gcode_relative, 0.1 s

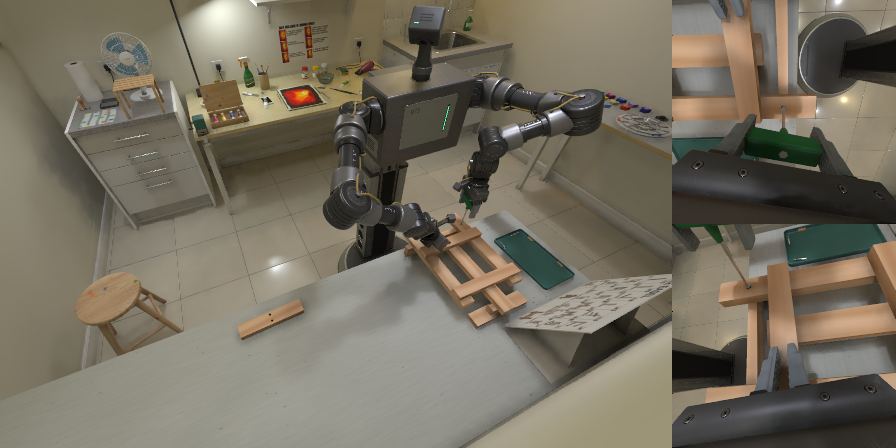R 407 -53 105, -5 65 -76, 100 9 1, 12. L 341 96 164, 0 2 -100, -97 25 0, 75. Base. Camera 921 -689 975, -64 26 -73, 40 92 -2

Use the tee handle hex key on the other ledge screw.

T2 G91 G1 X-0.7 Y0.5 Z0.4 A0.0 B0.1 C-11.6 S64.9
